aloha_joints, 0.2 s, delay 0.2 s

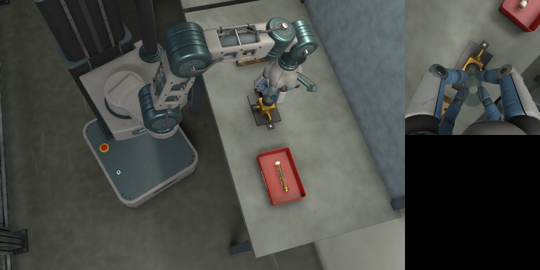R joints -16 -55 10 95 0 76 -168, 338 391 135, 0 -1 -100, -52 -85 1, 29, tips 0 -24 155, 24 0 155, 0 24 155, -24 0 155. Torso joints 519. Base. Camera 621 -126 1079, -27 24 -93, 55 84 5
[-0.286, -0.952, 0.167, 1.656, -0.001, 1.325, -2.927, 0.18, 0.000, -0.024, 0.155, 0.024, 0.000, 0.155, 0.000, 0.024, 0.155, -0.024, 0.000, 0.155, 0.519, 0.000, 0.000, 0.000]

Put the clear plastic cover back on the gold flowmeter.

[-0.278, -0.957, 0.177, 1.676, -0.002, 1.293, -2.927, 0.09, 0.000, -0.006, 0.147, -0.008, 0.000, 0.135, 0.000, -0.006, 0.136, 0.009, 0.000, 0.134, 0.519, 0.000, 0.000, 0.000]
